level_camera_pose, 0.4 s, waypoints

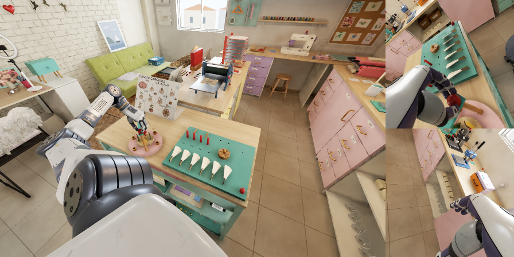R 446 296 104, 0 100 0, 93 0 38, 96, tips 15 -12 123, 21 106 124, 4 106 125, -13 107 122, -28 104 102. L -289 516 562, 0 100 0, -97 0 24, 17, tips 15 -32 124, 23 -64 125, 6 -63 125, -10 -42 56, -22 -42 51. Head 51 42. Camera 719, 0 67 74, 100 0 0
R612574276500600500593500538096t500500500i500500500m500500500r500500500l500500500 L428629391500600500403500524017t500500500i500500500m500500500r500500500l500500500 E500500

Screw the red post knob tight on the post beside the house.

L428629391500600500414500550002t501475491i498513496m499512495r500499500
